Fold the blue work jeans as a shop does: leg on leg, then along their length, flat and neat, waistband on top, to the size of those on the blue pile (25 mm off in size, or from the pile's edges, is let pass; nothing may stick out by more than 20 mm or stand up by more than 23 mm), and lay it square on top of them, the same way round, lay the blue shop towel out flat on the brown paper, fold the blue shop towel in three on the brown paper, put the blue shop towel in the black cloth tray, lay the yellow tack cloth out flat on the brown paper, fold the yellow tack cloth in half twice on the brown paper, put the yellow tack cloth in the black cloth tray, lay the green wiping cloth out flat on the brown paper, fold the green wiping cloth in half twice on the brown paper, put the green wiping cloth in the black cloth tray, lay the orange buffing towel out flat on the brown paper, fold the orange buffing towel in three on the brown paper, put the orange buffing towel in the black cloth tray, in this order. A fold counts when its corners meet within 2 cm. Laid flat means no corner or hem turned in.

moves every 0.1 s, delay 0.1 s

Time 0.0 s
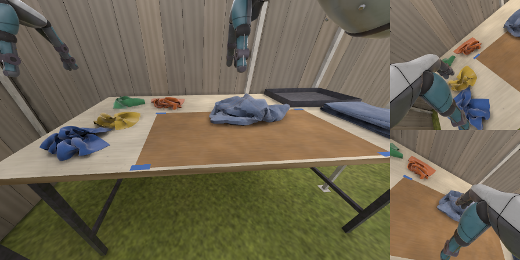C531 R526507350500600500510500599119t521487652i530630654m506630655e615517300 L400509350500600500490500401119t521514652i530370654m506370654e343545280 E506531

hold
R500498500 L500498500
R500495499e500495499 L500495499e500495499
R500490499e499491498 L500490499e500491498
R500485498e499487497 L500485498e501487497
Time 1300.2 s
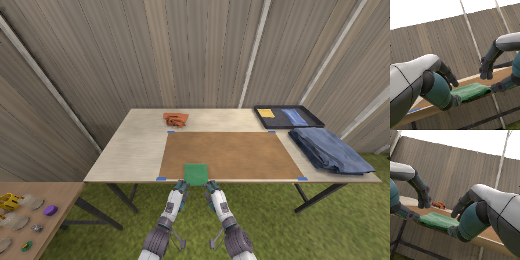C542 R514681329461559571500423564022t521537653i530579654m506579654e566650168 L487680330539560570500576435024t521461654i529416655m506418654e427651170 E500542

Lt501494499i500494501m500494502
Lt501494499i500494501m500494502
Li500493500m500494501
Li500493500m500493501
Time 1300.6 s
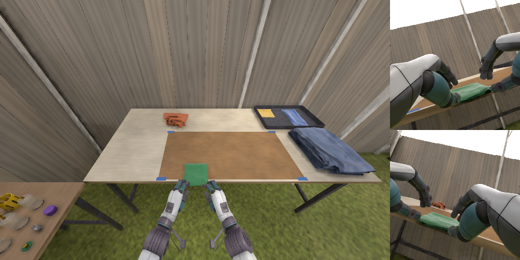C542 R514681329461559571500423564022t521537653i530579654m506579654e566650168 L487680329539560570500576435025t521454653i529409656m506410657e427651170 E500542

Lt500498500i500493500m500493501
Li500493500m500493501
Lt500499500i501493500m500493501
Rt499503501i500503500m500503500 Li501493500m500493501
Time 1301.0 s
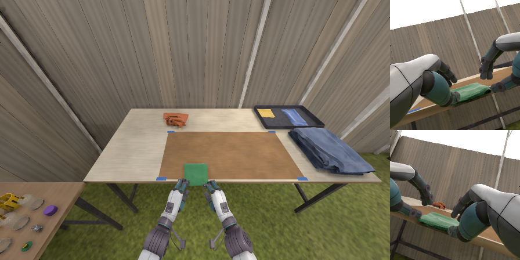C542 R514681329461559571500423564022t521537653i530579654m506579654e566650168 L487680329539560570500576435031t521452653i529400656m506401659e427651170 E500542

Rt498503501i499505501m501503500 Li500493500m500493501
Rt499503500i499506501m501506502 Li500493500m500493501
Rt500506500i499506501m501506502 Li500493499m500493500
Rt501506499i500506501m500506502 Li500493499m500493500
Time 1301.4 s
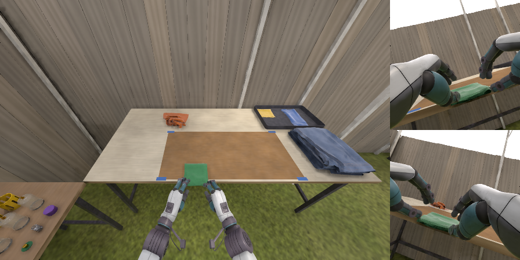C542 R514681329461559571500423564024t520539654i529584655m506582655e566650168 L487680329539560570500576435039t521451653i530391656m506393660e427651170 E500542

Rt501506500i500506501m500506502 Li500493499m500493500
Rt501506499i500506501m500506502 Lt500499500i500493499m500493500
Ri500507501m500506502 Li501493499m500493500
Ri500507500m500507501 Li501493499m500493500
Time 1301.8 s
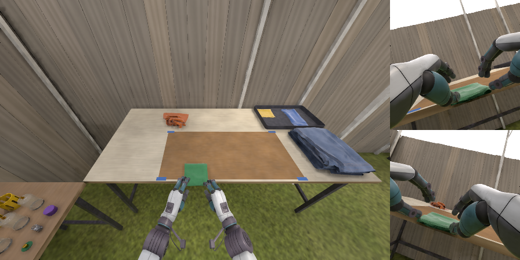C542 R514681329461559571500423564025t521546653i529591656m506590658e566650168 L487680329539560570500576435048t521451653i530382655m506384660e427651170 E500542

Ri500507500m500507501 Lt500501500i500494499m500494500
Ri500507500m500507501 Li500494498m500495499
Ri500507500m500507501 Li500494498m500496499
Ri500507500m500507501 Lm500496499
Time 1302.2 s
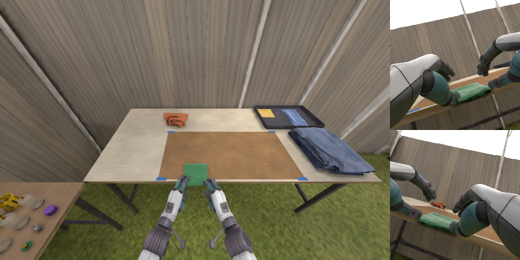C542 R514681329461559571500423564030t522549653i529600657m506598659e566650168 L487680329539560570500576435055t521451653i530374654m506376660e427651170 E500542

Ri500507500m500507501 Lt500499500i500498500m500496499
Ri501507500m500507501 Li500499500m500496499
Ri501507499m500507500e507500502 Li500499500m500496499
Ri501507499m500507500 Lt500501500i500497500m500496499
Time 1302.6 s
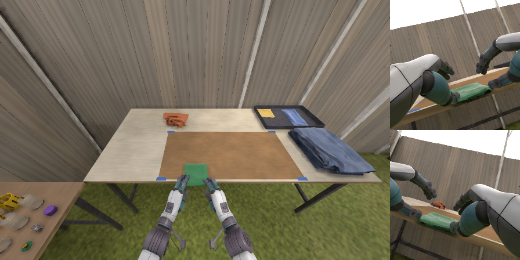C542 R514681329461559571500423564039t522549653i529609657m506607661e566650168 L487680329539560570500576435060t521451653i531370652m506371658e427651170 E500542

Rt500501500i500507499m500507500e509500502 Lm500496498
Ri500507499m500507500 Li500496499
Ri500507499m500506500e509500502 Li500495498m500496498
Ri500507498m500505499 Lt500499500i500497499m500495499
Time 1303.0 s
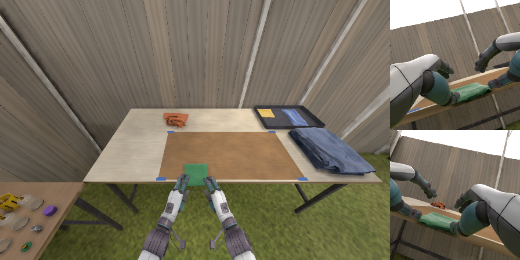C542 R514680329461559570500424564047t522549653i530617655m506616661e570650168 L487680329539560570500576435065t521452653i531366652m506367657e427650169 E500542

R500501500i500507499m500504499e508500502 Li500497499m500495499
Ri500506499m500504499 Li500497498m500495498
Rt500499500i500506498m500505499e507499502 Lt500501500
R500501500i500506498m500505499 L500502500501500500500m500497498
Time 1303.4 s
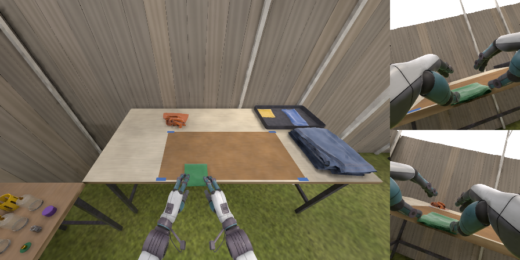C542 R514680328461559570500424564054t522550653i530627654m506622660e573649168 L487680328539560570500576435068t521451653i531363651m506361655e427650169 E500542

R500506500501500500500i500506498m500505499 L500507499502500500500i500497499m500497499
R500512499502500500500i500503500m500505499e502501503 L501512499502500500500
R500510500503500500500t500501500i500502500m500504499 L501511500503500500500t500499500
R500511500503500500500i500504499m500504499 L501511500503500500500i501497499
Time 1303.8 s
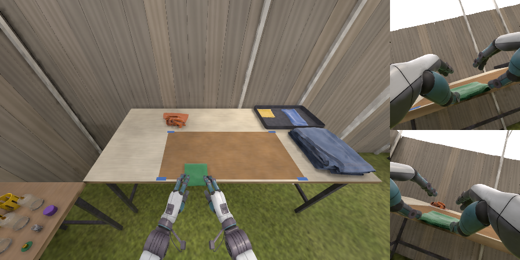C542 R514683329461558572500422563062t522549653i530634652m506628659e574650170 L487683329539558572500578437072t521452653i531362650m506357653e428651170 E500542

R499512500503500500500i501504498m500504498 L500512500502500500500
R499512500503500500500t500499500m500504499 L500511500502500500500t500501500
R499512500502500500500m500504498 L500511500503500500500i500498499
R499512500502500500500i500503499m500505498 L500512500503500500500
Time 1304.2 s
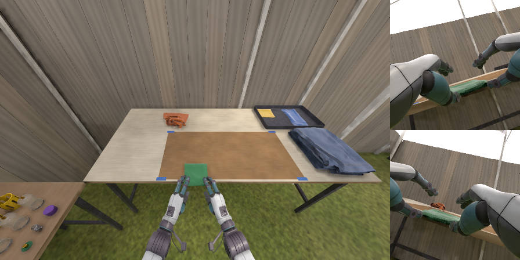C542 R514688329461555574500419559064t522550653i531634652m506633657e574651172 L487688329539555574500580440072t521451653i531361650m506357653e429652171 E500542

R499511500503500500500i500503499 L501512500502500500500t501500500
R500509500m500505498 L501510500502500501500t500499500
R500505500501500500500t500501500i500503499m500505498 L500505500
Rm500505498
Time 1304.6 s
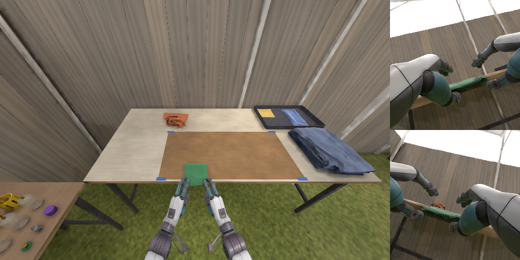C542 R514692329461552576500417556068t522548653i531636651m506638655e573652174 L487692329539552576500583444073t522452653i531360650m506357653e431652172 E500542

Ri500503499
Rt500499500m500502499 Lt500501500
Ri500503499
Ri500503499
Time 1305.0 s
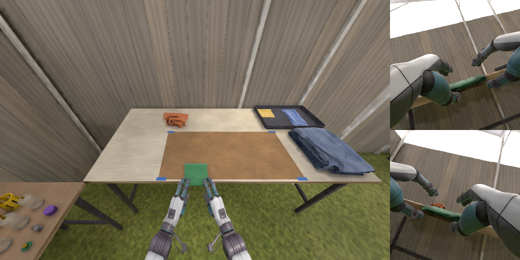C542 R514693329461552576500417556071t522549653i531638650m506643653e573652174 L487693330539552576500583444072t521451653i531360650m506357653e431653173 E500542

L501500500t500499500
Rt500501499
hold
Lt500501500
Rt501502499 Lt500501500
R500500501t501502499 L500500501
